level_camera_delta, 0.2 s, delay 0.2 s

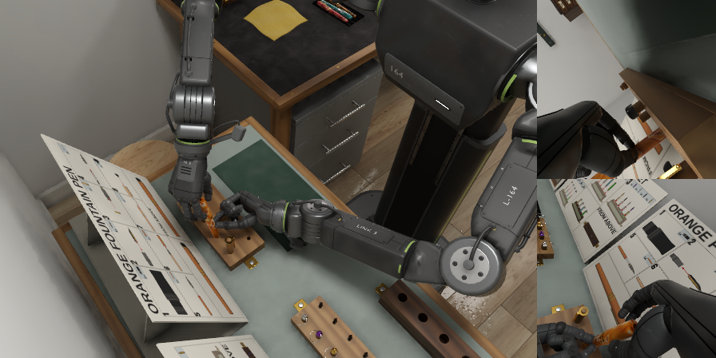R -119 775 490, 14 99 4, -32 8 -94, 26, tips 12 20 104, 20 59 105, 5 59 105, -8 33 53, -18 33 48. L -99 849 496, -90 14 -40, 41 0 -91, 0, tips 13 -35 102, 14 -47 105, 6 -37 58, -9 -35 51, -18 -33 46. Base. Camera 917, 0 81 58, 100 0 0

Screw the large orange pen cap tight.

R497503499488441498499t500500500i500500500m500500500r500500501l500500501 L497500496500499500500t501496499i501505499m500500500r500500500l500500500
